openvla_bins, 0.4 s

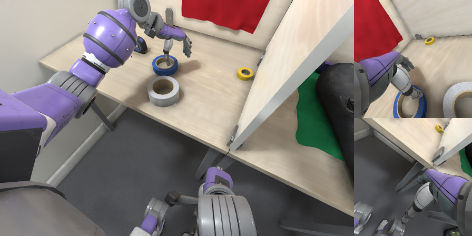R 80 211 415, -11 69 72, 46 -60 65, 96, tips 15 -12 123, 21 106 124, 4 106 125, -13 107 122. L 5 -237 571, 12 53 84, -87 47 -17, 72, tips 15 -3 124, 22 -90 126, 4 -90 126, -12 -91 122. Camera 435, 0 -53 -85

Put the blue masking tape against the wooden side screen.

128 128 128 128 128 128 255 128 128 128 128 128 128 128 128 128 128 128 128 71 123 129 139 136 149 193 128 128 128 128 128 128 128 128 128 128 128 128
